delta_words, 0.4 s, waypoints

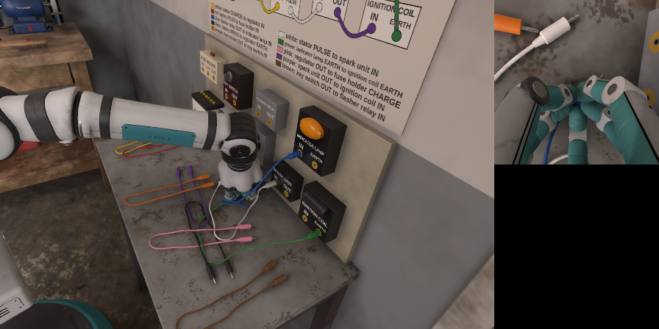R 10 535 617, 4 91 42, 96 8 -27, 7, tips 0 -11 145, 11 -5 145, 8 9 145, -6 11 145, -11 -5 145. Base. Camera 553, 3 59 80, 100 -5 0

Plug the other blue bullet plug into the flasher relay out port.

R left 11 down 2 away 9 tipaway 6 cw 2 tipleft 2 close 7t500502499i496503497m496496497r502494497l505502497 B500500500
